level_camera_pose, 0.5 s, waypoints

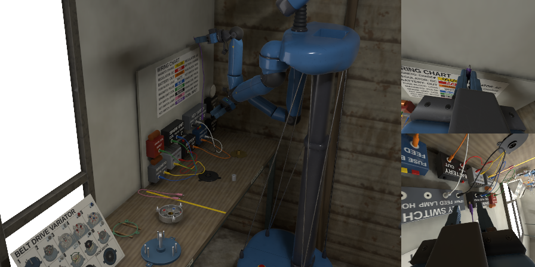R 88 996 2485, -78 50 -38, 44 0 -90, 40. L -9 552 2455, -88 24 42, 43 0 90, 11. Base. Camera 1256, 0 41 91, 100 -1 0
R522749871422550462544500410040 L498638864412524542543500590011 B500500500

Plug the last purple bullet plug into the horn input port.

L498638864412524542543500590000
